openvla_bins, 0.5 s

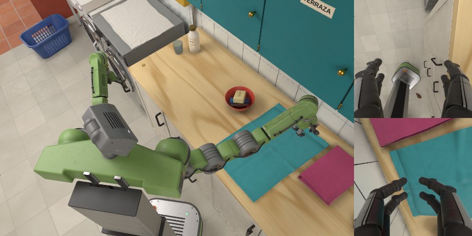R 639 57 1384, 34 43 84, -87 48 11, 24, tips 18 -20 147, 18 20 146, -18 22 147, -18 -20 147. L -378 -167 1662, 14 55 83, 89 -44 14, 126, tips 18 74 147, 18 -74 147, -18 -74 147, -18 74 147. Camera 1395, -14 -55 -83

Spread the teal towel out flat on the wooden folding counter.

129 118 144 164 162 178 41 128 128 128 128 127 128 128 127 128 128 129 128 128 128 128 128 128 128 255 128 128 128 128 128 128 128 128 128 128 128 128
